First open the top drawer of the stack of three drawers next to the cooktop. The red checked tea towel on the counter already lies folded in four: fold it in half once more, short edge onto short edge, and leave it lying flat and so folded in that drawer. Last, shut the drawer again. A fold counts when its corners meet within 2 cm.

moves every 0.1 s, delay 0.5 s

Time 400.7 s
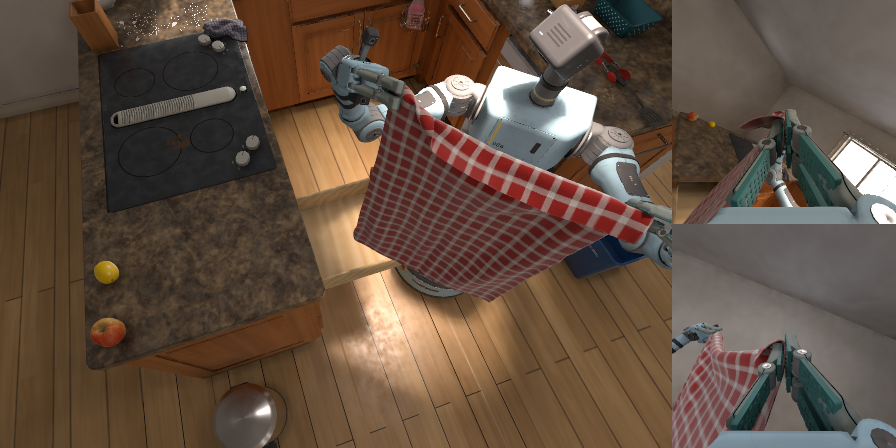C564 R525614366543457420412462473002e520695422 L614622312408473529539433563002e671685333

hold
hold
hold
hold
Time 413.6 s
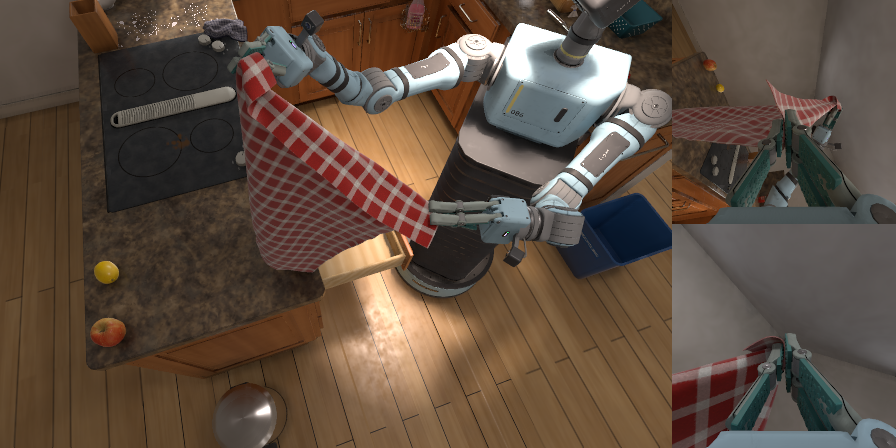C564 R470587353473442423433454558002e522663418 L544646324401490506510401508002e629690357

hold
hold
hold
hold
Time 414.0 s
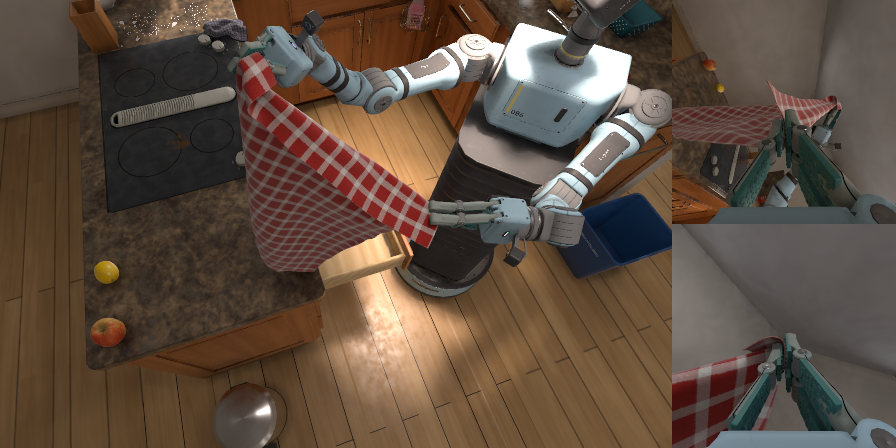C564 R470587353473442423433454558002e522663418 L544646324401490506510401508002e629690357

hold
hold
hold
hold
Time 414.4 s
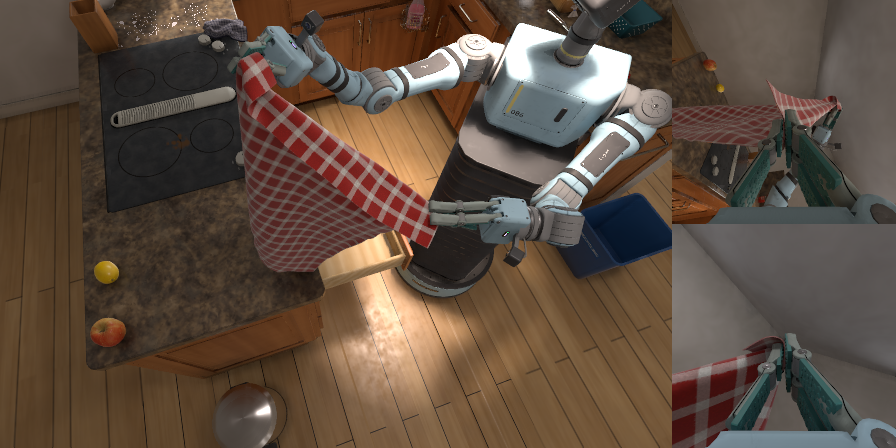C564 R470587353473442423433454558002e522663418 L544646324401490506510401508002e629690357

hold
hold
hold
hold
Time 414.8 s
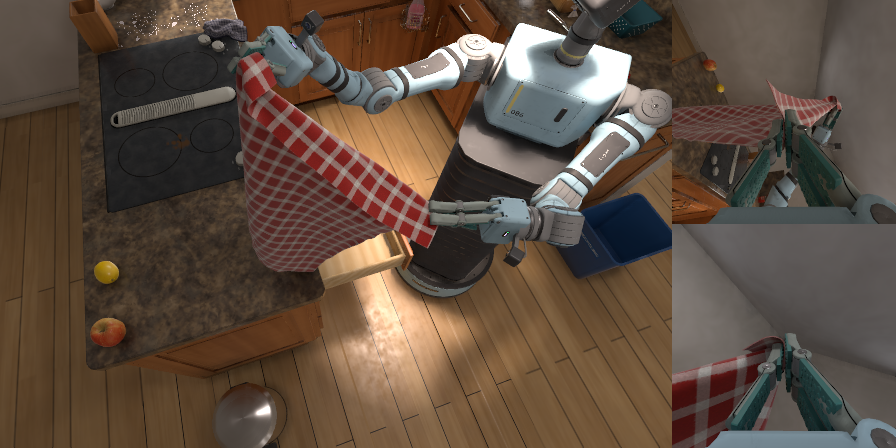C564 R470587353473442423433454558002e522663418 L544646324401490506510401508002e629690357

hold
hold
hold
hold
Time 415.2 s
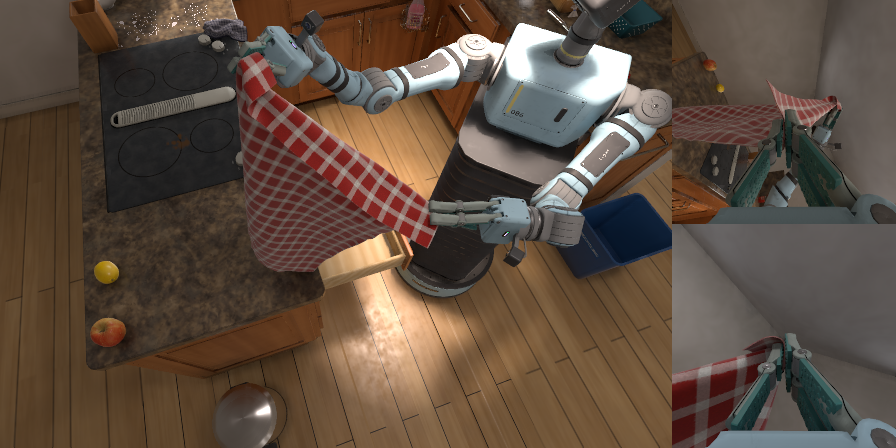C564 R470587353473442423433454558002e522663418 L544646324401490506510401508002e629690357

hold
R501500500
R501504500e500504500 L500504500e500504500
R501511500e500511500 L500512500e500511500
R500519500e500519500 L501520500e500520501
R500524500e499525501 L501525500e500524501
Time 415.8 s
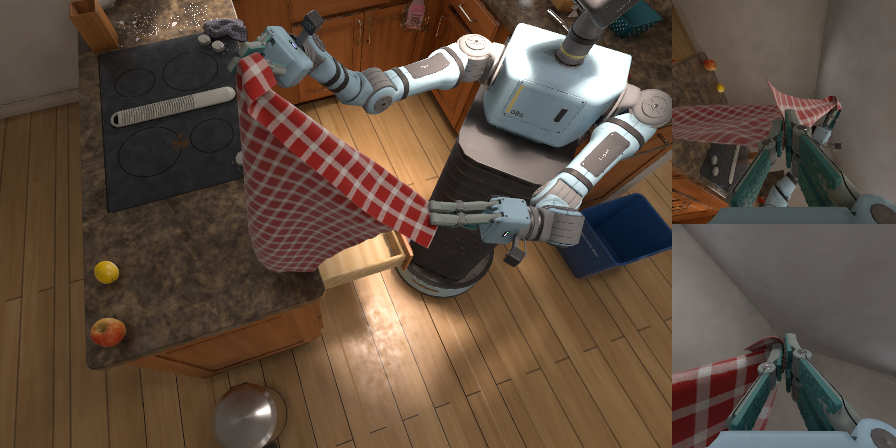C564 R470587353473442423433454558002e522663418 L544646324401490506510401508002e629690357

R501525500e499526501 L500525500e500523501
R501519500e500520500 L500519500e500519500
R501516501e500517499 L501517501e500517499
R501518501e500519500 L501518501e500519500
